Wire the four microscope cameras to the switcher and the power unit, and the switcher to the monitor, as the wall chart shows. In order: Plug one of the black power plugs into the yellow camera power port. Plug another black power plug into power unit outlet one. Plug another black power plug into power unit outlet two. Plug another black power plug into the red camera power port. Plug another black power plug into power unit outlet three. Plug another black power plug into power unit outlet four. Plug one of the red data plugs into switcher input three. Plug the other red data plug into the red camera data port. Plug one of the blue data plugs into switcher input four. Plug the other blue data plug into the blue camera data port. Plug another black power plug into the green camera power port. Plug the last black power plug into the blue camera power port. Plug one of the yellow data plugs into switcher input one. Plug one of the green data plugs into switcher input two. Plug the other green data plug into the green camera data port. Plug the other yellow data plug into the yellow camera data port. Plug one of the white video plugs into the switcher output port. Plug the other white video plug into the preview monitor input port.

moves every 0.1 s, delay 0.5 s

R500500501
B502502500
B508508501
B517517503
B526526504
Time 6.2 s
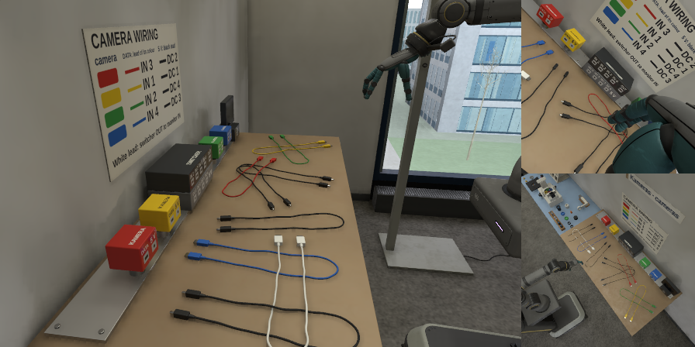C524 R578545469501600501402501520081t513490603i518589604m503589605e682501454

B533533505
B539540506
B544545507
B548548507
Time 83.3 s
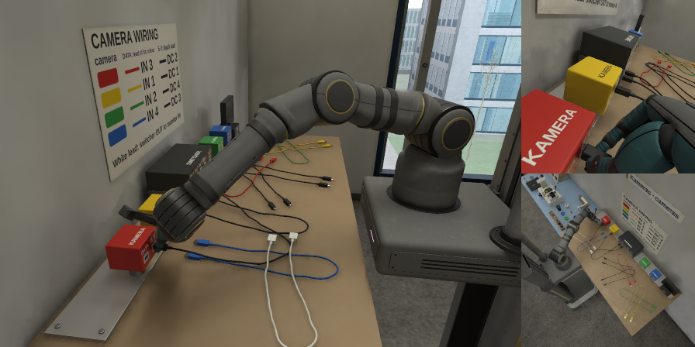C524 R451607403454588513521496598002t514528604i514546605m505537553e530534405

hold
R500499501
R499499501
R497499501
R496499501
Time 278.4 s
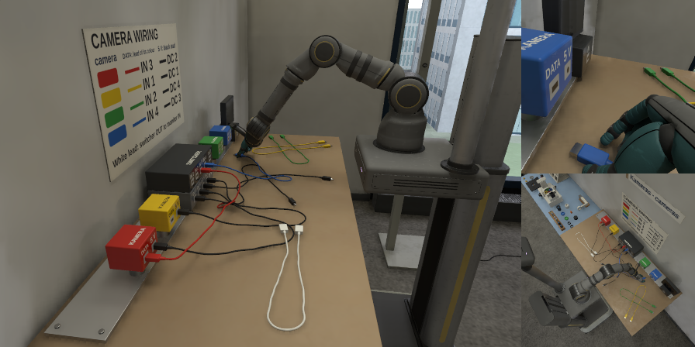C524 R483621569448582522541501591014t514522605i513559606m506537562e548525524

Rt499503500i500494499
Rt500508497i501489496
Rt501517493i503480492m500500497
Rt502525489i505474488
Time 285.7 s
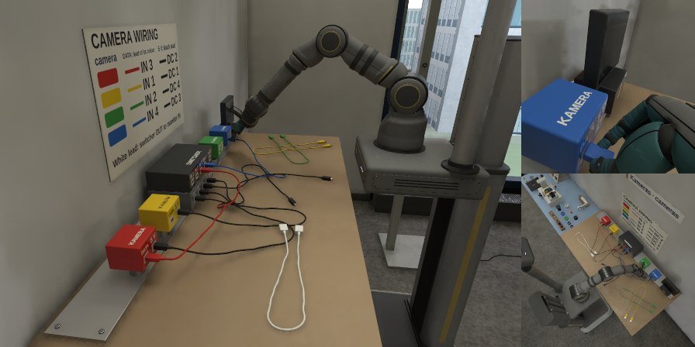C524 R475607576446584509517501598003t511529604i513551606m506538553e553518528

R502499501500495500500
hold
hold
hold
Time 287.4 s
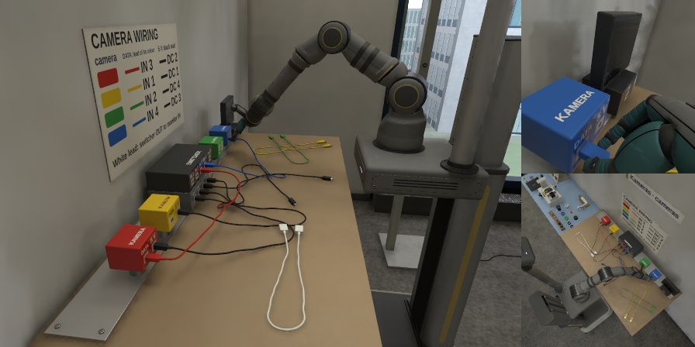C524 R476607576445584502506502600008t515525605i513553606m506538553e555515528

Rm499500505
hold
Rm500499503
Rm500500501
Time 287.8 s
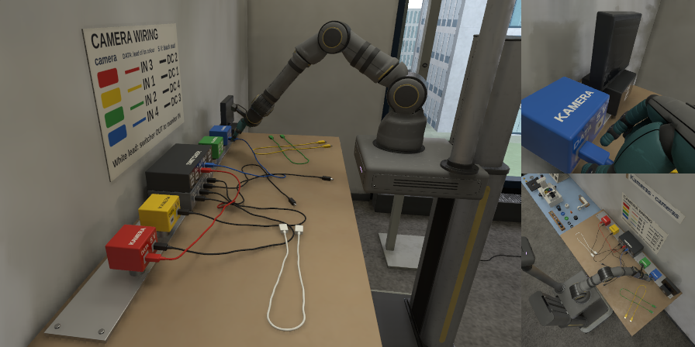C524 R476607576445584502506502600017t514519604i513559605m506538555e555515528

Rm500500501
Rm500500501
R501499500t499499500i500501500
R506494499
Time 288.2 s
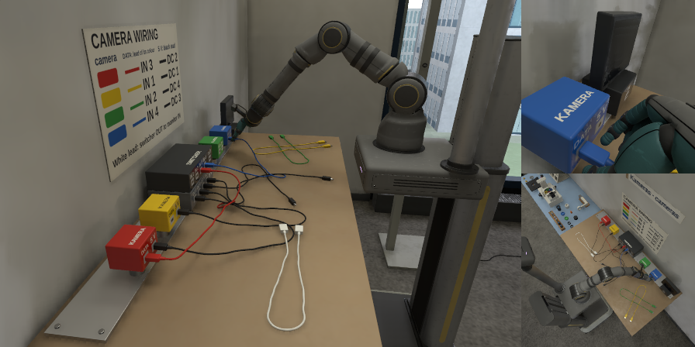C524 R476607576445584502506502600016t513520604i513559605m505537561e555515528

R513488499500501500500
R522483499500505500500
R530482501500511500500
R535485502500517500500
R537490503500522500500
R537494504500526500500
R537496505501527500500
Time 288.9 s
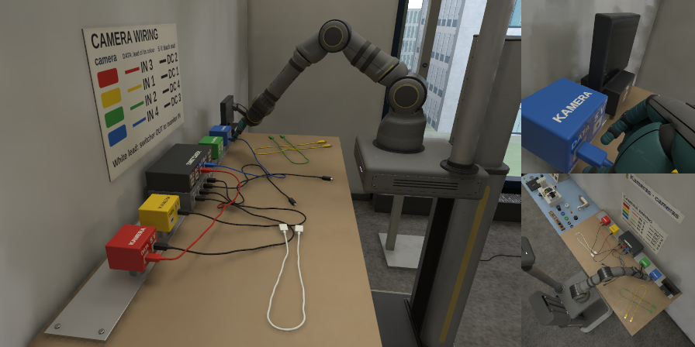C524 R477606576445584502506502600017t513519604i513560605m505537562e556514528

R536497506501528500500
R536497506501528500500
R536497506500528500500
R537497506500528500500
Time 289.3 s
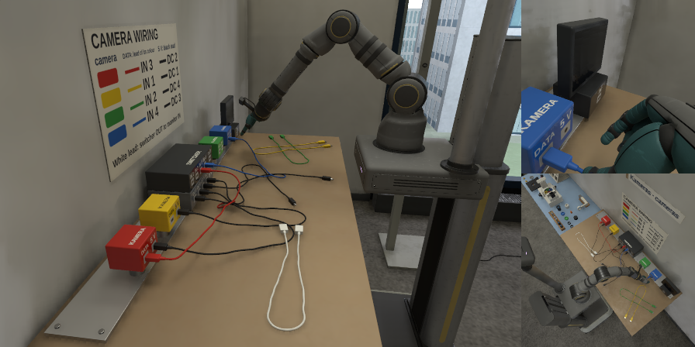C524 R488600577446583511523502597017t513519604i513560605m505537562e561507525

R537497506500528500500
R536497505500528500500
R537498499500528500500
R538500494500528500500
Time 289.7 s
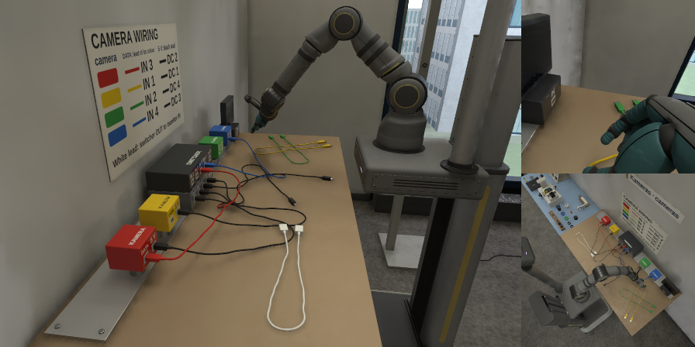C524 R500599579451583527550501587017t513519604i513560605m505537562e562505524

R539502488500528500500
R540502486500528500500
R540503484500528499500
R540503484500528499500
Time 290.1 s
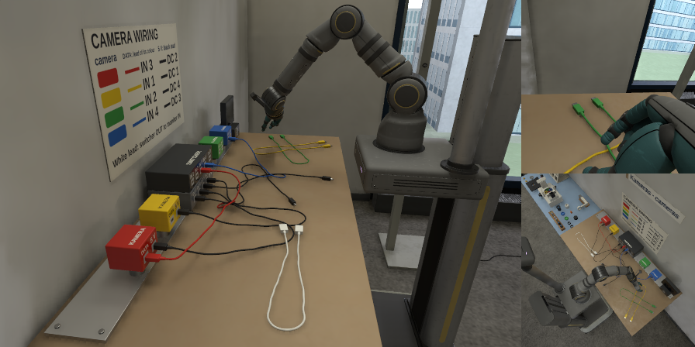C524 R511598581460583540573502568017t513519604i513560605m505537562e562505525

R540503484500528499500
R540502485500528500500
R541502485500528500500
R541502485500528500500
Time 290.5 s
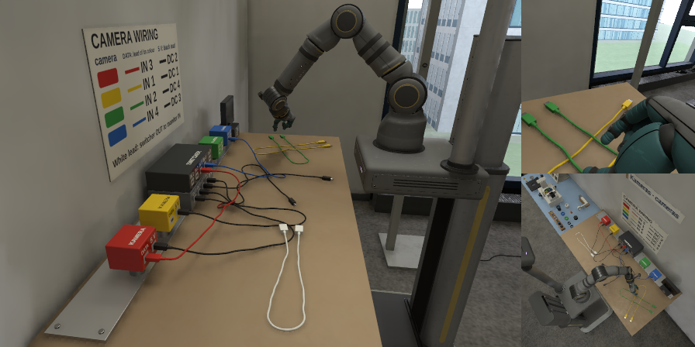C524 R524599578473582550590502544017t513519604i513560605m505537562e563504524

R540502485499528499500
R538503485499526499500
R527502489499520499500
R516501494
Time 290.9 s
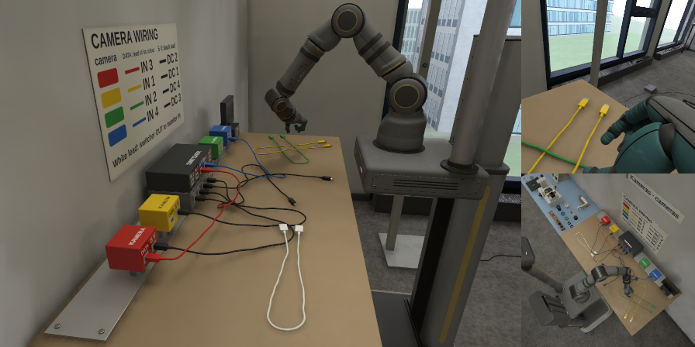C524 R537600573489582556599502517017t513519604i513560605m505537562e563504524

R507500498500505500500
hold
R500500500
hold
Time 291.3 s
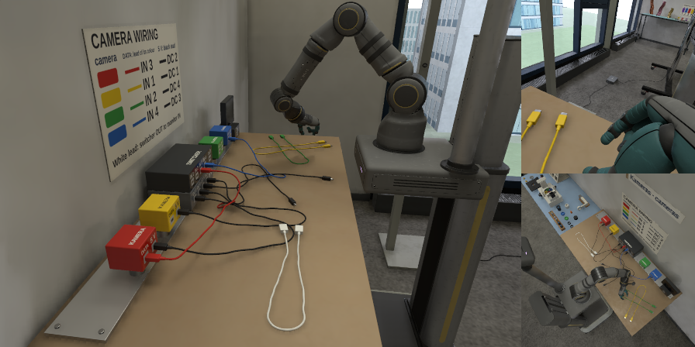C524 R550600568505583556599502488017t513519604i513560605m505537562e565503526

hold
hold
hold
hold
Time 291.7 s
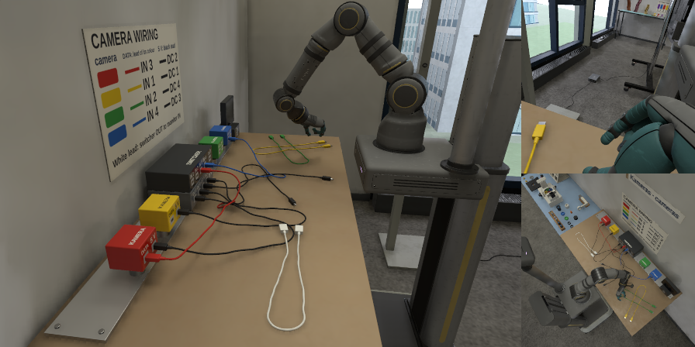C524 R553601566509583556598502481017t513519604i513560605m505537562e565503526

hold
R505502492500508500500
R511503484500516500500
R513504477500524500500
R513505473500527500500
R512505471499528499500
R511506470499528499500
R511506471499528500500e503505514
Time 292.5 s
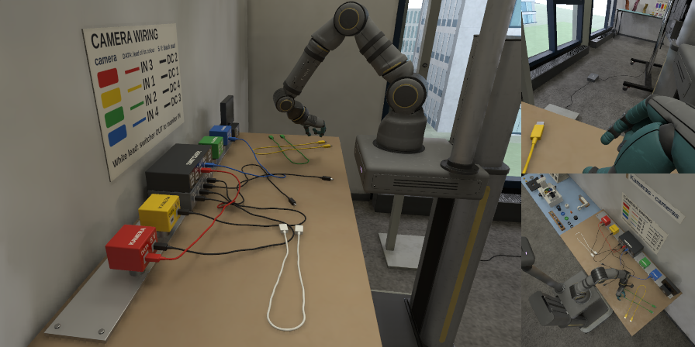C524 R554601565512583555597502476017t513519604i513560605m505537562e565503526

R511506471500527500500e507504520
R511506472500527500500e511504525
R511505471500528500500e513504526
R511506471499528500500e516504528
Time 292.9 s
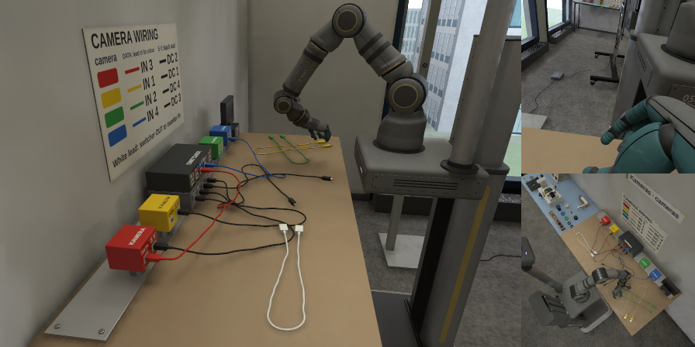C524 R558603555527583549586501449017t513519604i513560605m505537562e564505528

R512505471499528500500e520505531
R511506472499528500500e524507535
R509506472500528500500e527510536
R503507474500528500500e526514537
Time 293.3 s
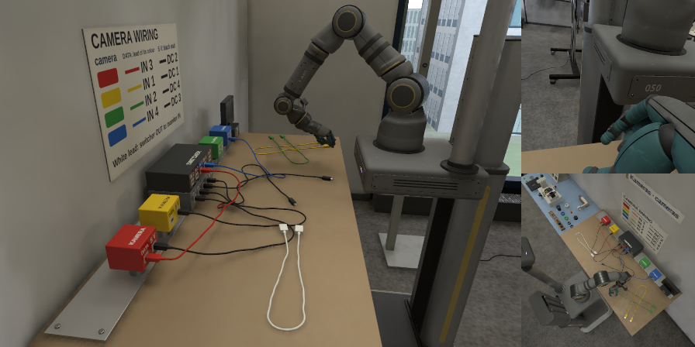C524 R562605546540582540568502427017t513519604i513560605m505537562e566506534

R495508475500528500500e524519536
R488510477499528500500e521522534
R484511478499528500500e519525531
R482511478499528500500e519525528
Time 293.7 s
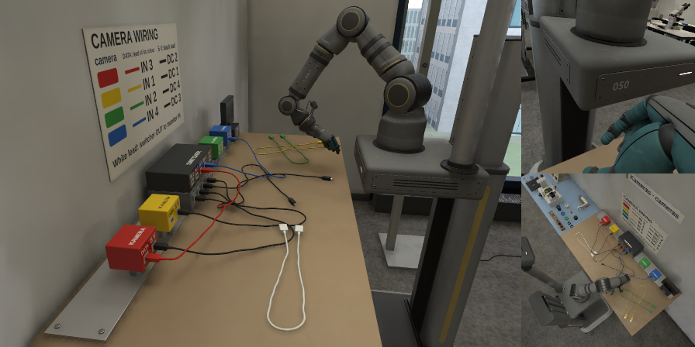C524 R565606536550583526544502410017t513519604i513560605m505537562e573508543

R482511478499527500500e519524525
R482512478500527501500e520525524
R482512479500527501500e521525522
R483511480500526501500e521524520
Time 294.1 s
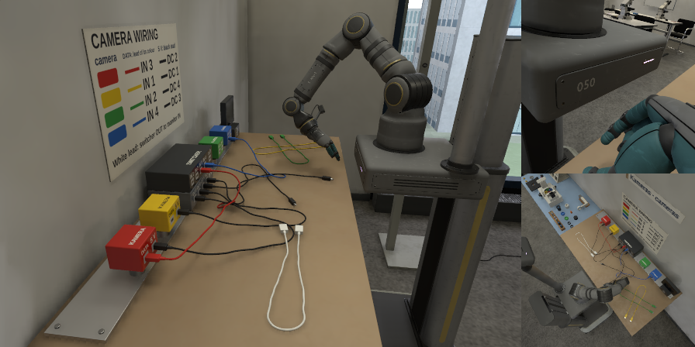C524 R564609529555582513520502402017t513519604i513560605m505537562e578512552

R484509482500523500500e519522516
R487507486499518500500e516518512
R491505490499513500500e512514509
R495503494500508501500e508508506
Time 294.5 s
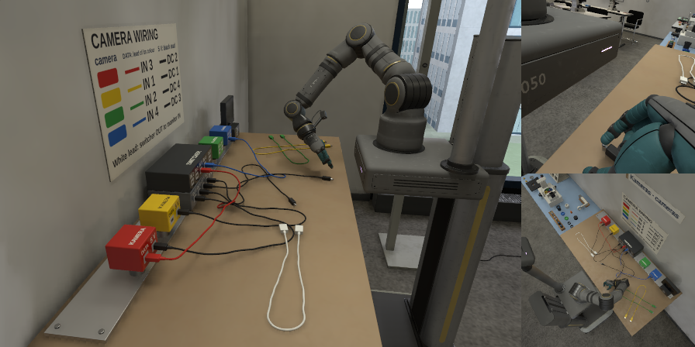C524 R557613521556582495488502401017t513519604i513560605m505537562e585521561

hold
hold
hold
hold
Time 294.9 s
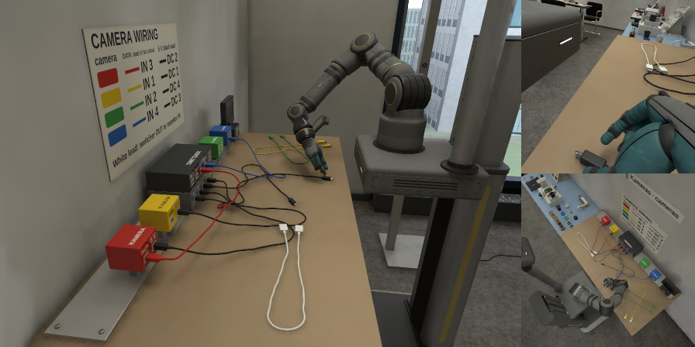C524 R553616516554582483467501406017t513519604i513560605m505537562e590527566

R501504500499499500500
R502509500e500511503
R503513500e501515505
R503513500500499499500e503517505
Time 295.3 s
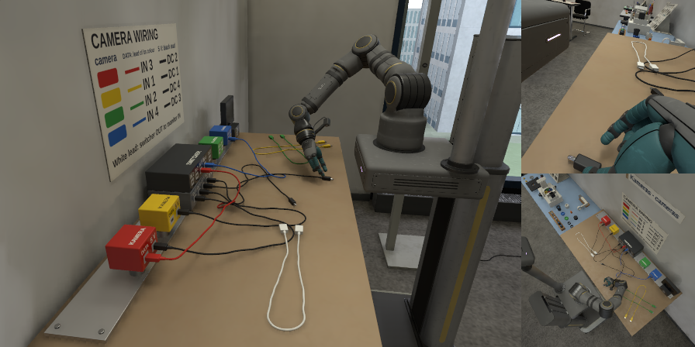C524 R552616515553583481464501407017t513519604i513560605m505537562e591528566

R502511500e503515505
R501509500e503513504
Re503509503
hold
hold
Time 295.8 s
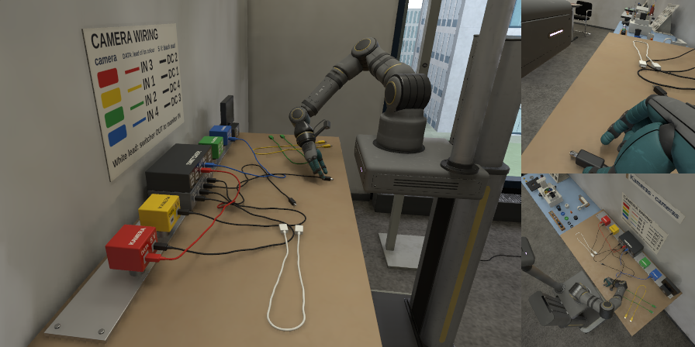C524 R553619515553583481465501406017t513519604i513560605m505537562e591532568

Rt499500501
Ri499500500
hold
R500502500t499502500i500498500
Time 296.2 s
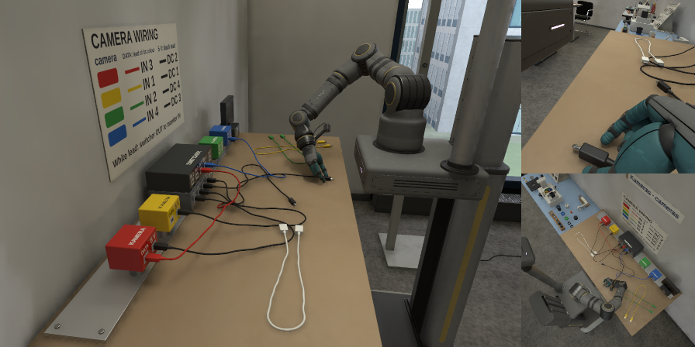C524 R553621515554582481465501406017t513519604i513560605m505537562e592535569

Rt499505500i500495500
Rt499506500
Ri500495500
Rt499506500i500494500
Rt499506500
Rt498506500i500494500
Rt498506499i500493499
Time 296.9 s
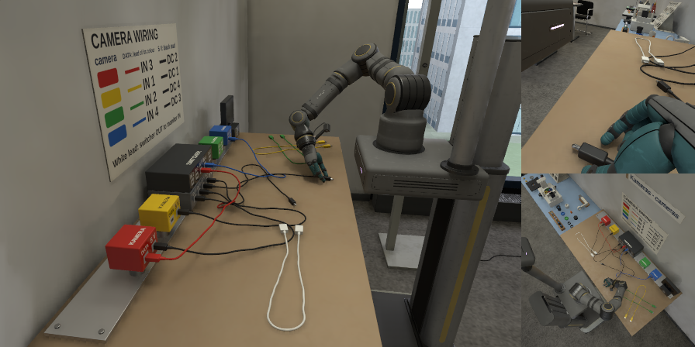C524 R553621515554582481465501406015t514520605i513558605m505537562e592535569

Rt498507499i500493499
Rt498507499i500493499
Rt499506498i501494498
Rt500515494i502485494m500500497
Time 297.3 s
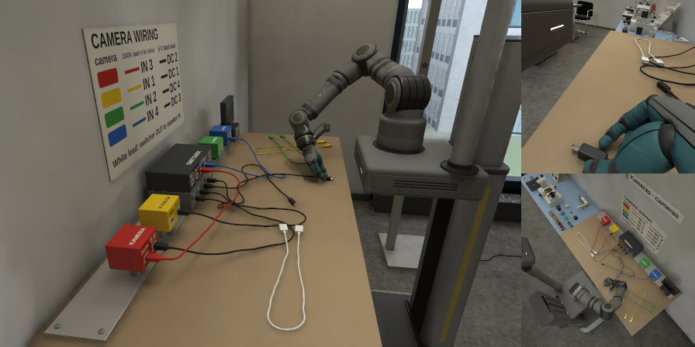C524 R553621515554582481465501406008t514526605i513555606m505537562e592535569

Rt501523489i504477489
Rt501525489i504477489
R500501501m500500497
R500495502i504476489
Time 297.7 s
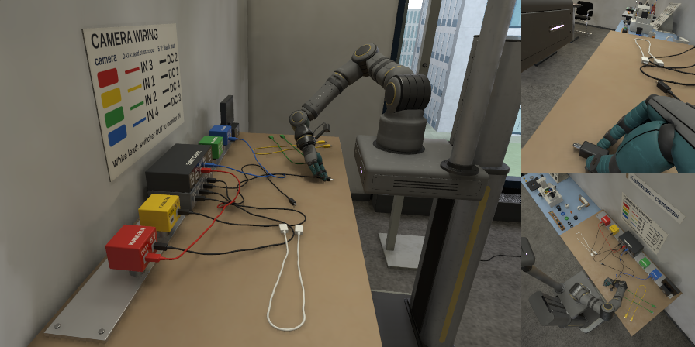C524 R553621515554582481465501406002t514530605i513551606m505537563e592535569

R499490503500498500500t501523489m500500497e505498501
R498487506500493500500t501520491i503479490m500500497e503503502
R496487508500487500500t501513495i503486494e498510503
R495490511500480500500t500510497i502488496m500500498e491515502
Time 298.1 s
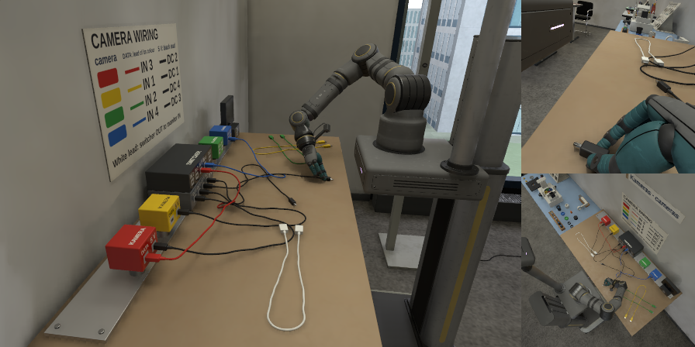C524 R553621515554582481465501406000t515531604i514550605m505537560e592535569

R494492511500476500500t501511496i502489496m500500498e482513499
R494495512500474500500m500500498
R494496511500473500500m500501498
R494496511500473500500
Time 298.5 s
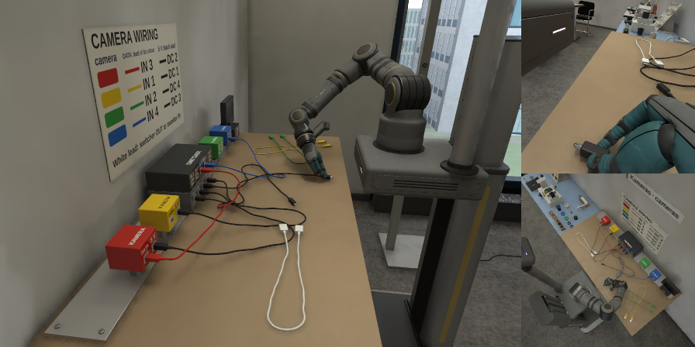C524 R553618516554582483468501405000t514531604i513550605m505537556e593536569

R495496511500472500500
R495496511501472500500
R495496512501472500500
R496496512501473500500
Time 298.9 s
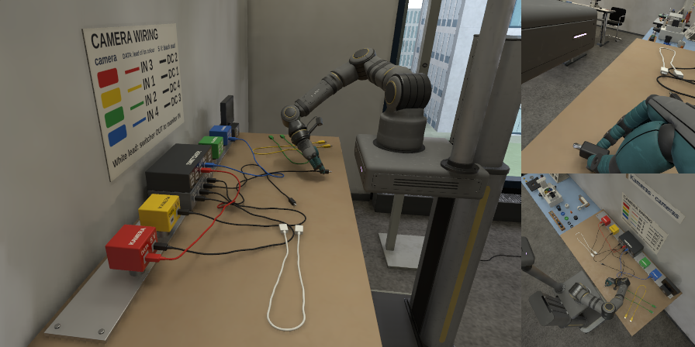C524 R552616520556583496492501400000t514530605i514550605m505537554e587539568

R495496512500473500500e481501490
R494496511500473500500e480498488
R492496511500473500500e479496486
R490496510500472500500e479495485
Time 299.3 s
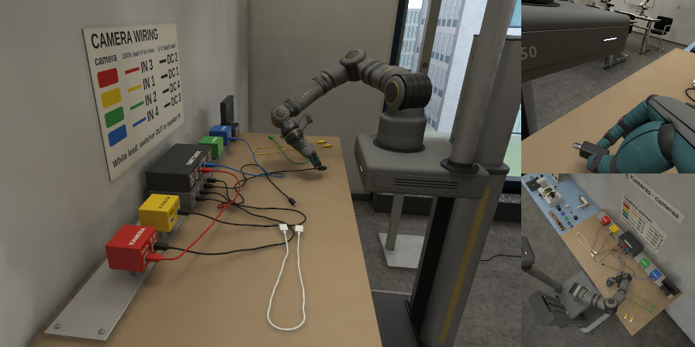C524 R551615524555583513521501402001t514530604i514550605m505538553e579539565

R489496511500472500500
R488496510500472500500
R488497511501473500500
R488497511501473500500
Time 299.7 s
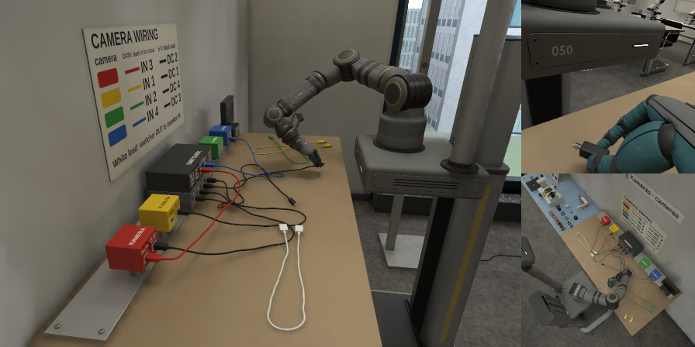C524 R549614528550583526544501410001t514530604i514550605m505538553e574539563

R488497511501473500500e484488484
R488497511500473500500e485486484
R488497511500473500500e486483482
R488497511500473500500
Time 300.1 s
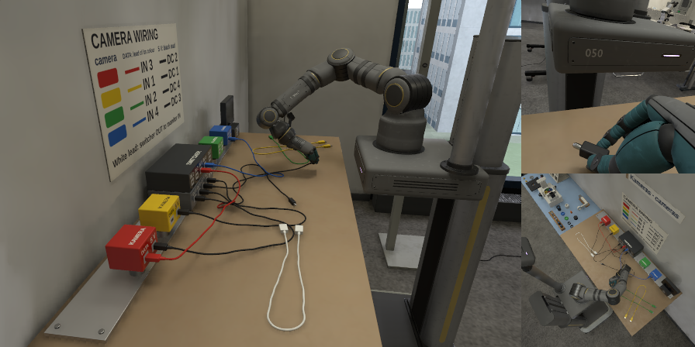C524 R546613532540583539568501427001t514530604i514550605m505538553e568538559

R489497511500474500500e492485485
R492497508500480500500e495488489
R495498505
hold
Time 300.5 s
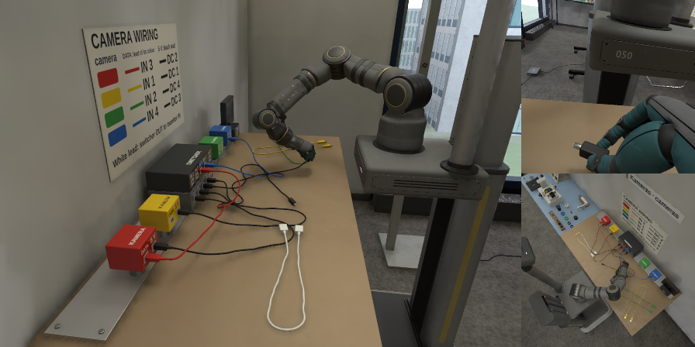C524 R542612536526583550588501452001t514530604i514550605m505538553e562534553

hold
Rt502512496
hold
R499499501501499500500
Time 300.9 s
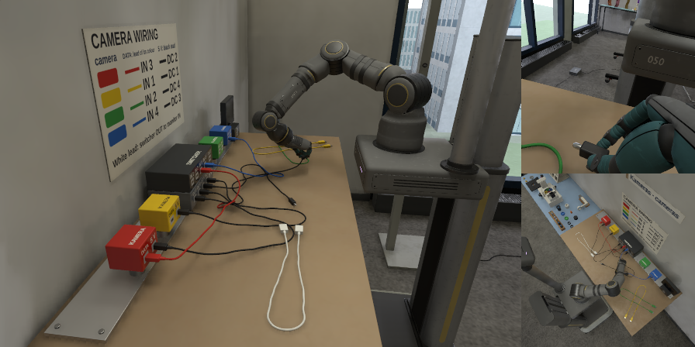C524 R539611540512583555597501476001t514530604i514550605m505538553e560530549

R496498503501492500500
R491497505501484500500
R486496506500478500500
R482496506500474500500
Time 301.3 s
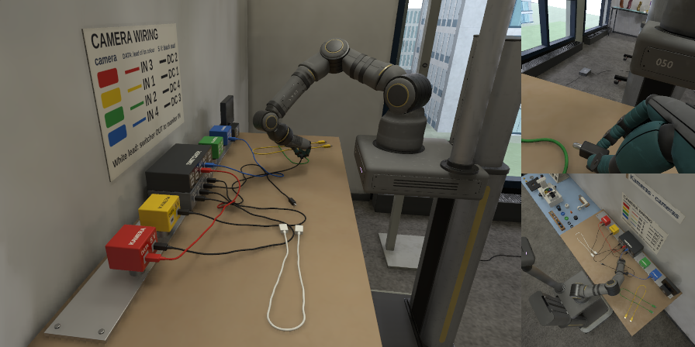C524 R538611540511583555598501479001t514530604i514550605m505538553e560530549

R480496505500473500500
R480496505500472500500
R479495506500473500500
R479496506500473500500
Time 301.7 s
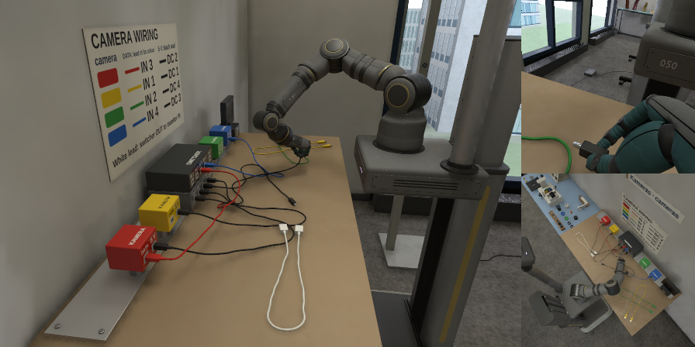C524 R537611541506582556599502488001t514530605i514550605m505538553e560529548

R479496506500473500500e502492497
R479496506500473500500e503492499
R479495506500472500500e505491500
R479495506500472500500
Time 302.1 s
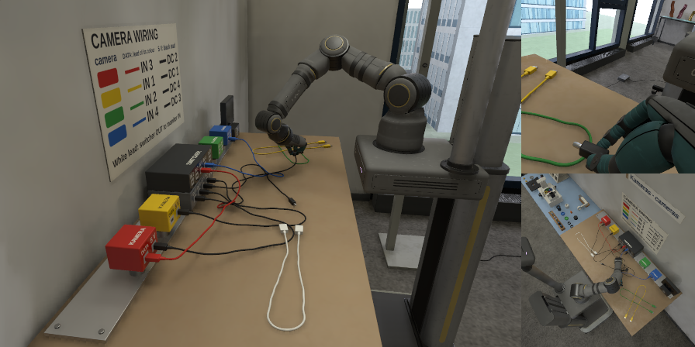C524 R530610543490582556599501516001t514530605i514550605m505538553e559526545

R478495506500472500500
R478496506500473500500
R476496505500473500500
R475496504500473500500
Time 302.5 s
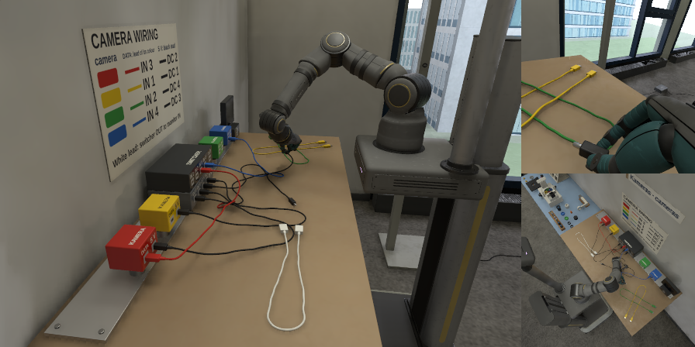C524 R523609545475583551590501543001t514530605i514550605m505538553e559524544

R474496503500472500500
R474496503500472500500
R474497503500472500500t502514495i502487495e510493504
R473497502500473501500t502516494i502484494e510494505
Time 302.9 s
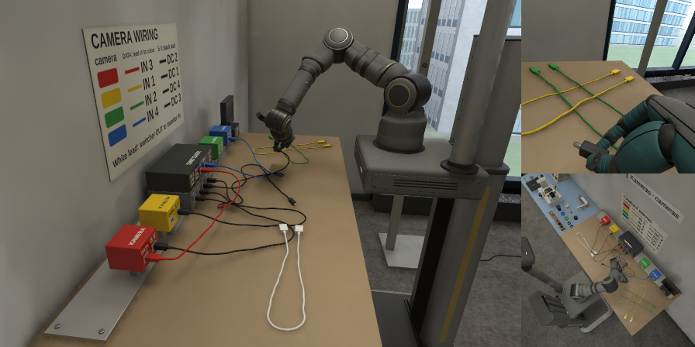C524 R516607547462583541574501567001t515530605i514550605m505538553e561520544

R475497502500475501500t502519493i503482493e509495506
R478497502500478501500t502521491i503480491
R483497502500483500500t502523490i503478489
R488498501500487500500t503523489i499475487
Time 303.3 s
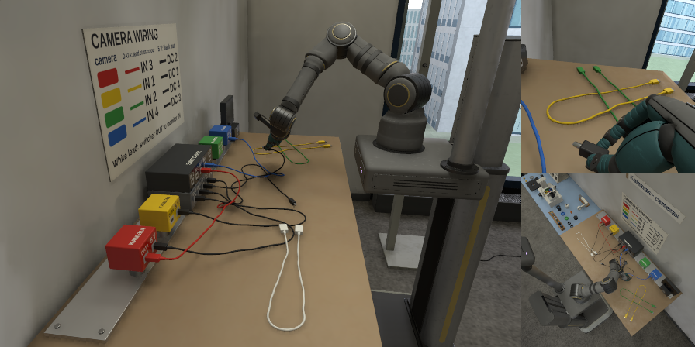C524 R507606548452583529552501585001t515530605i514550605m505538553e564517544

Rt505520491i500479490
Rt505513495i501486495
Rt503511496i501489496
hold
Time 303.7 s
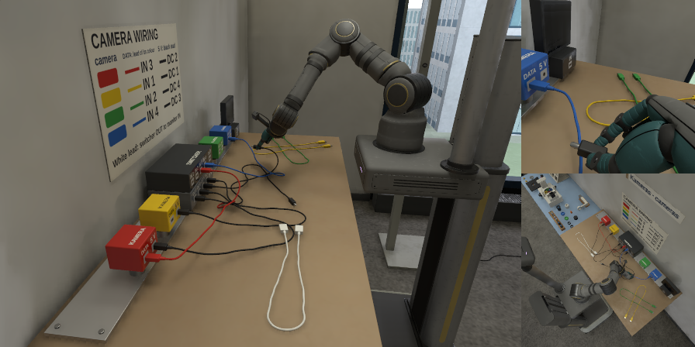C524 R499606548446582515528501596000t514532604i519549606m505538553e566516546

Rt499511496
hold
R499500501500499500500
R495500501501498500500
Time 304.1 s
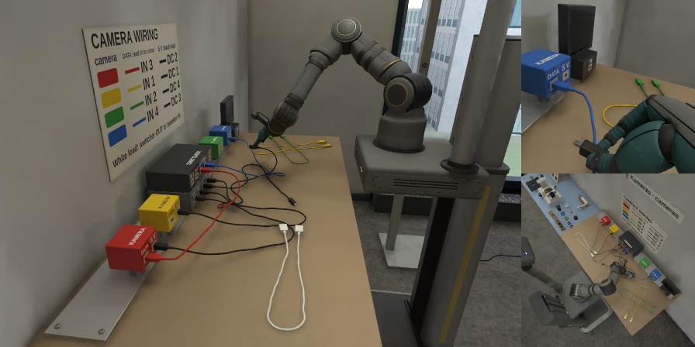C524 R497605548445583510520501598000t517531604i513550605m505538553e567515546

R491501502502496499500
R484501502504494498500
R478502503506491497500
R474502503507490497500
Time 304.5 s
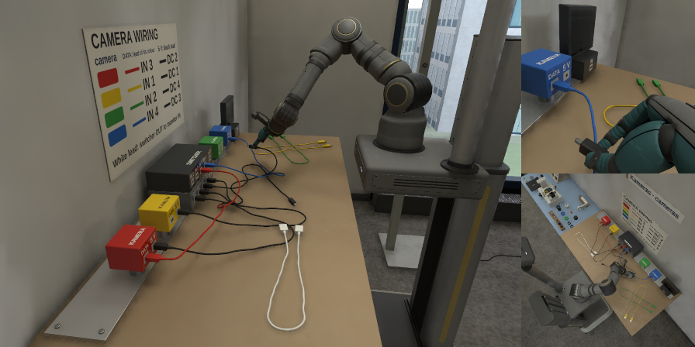C524 R497605548444582510520501598000t516531604i513550605m505538553e567515546

R471502503507489497500t498511497
R470502503507488497500
R471503503507489497500
R473502504506491498500t499513495i502487495e490513498
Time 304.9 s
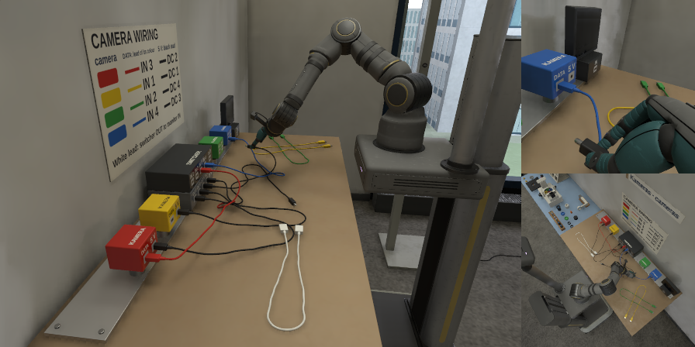C524 R494605548445583510515498599000t516531604i513550605m505538553e565516545

R476502503t501515494i503485494
R481501503t500511496i502489496
R486500502
R492500501
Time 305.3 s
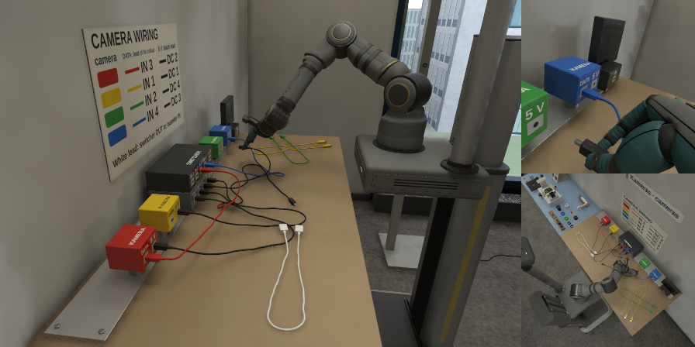C524 R485606549447584510504491600001t515530605i513550605m505538553e562519544

R496500501
hold
hold
hold
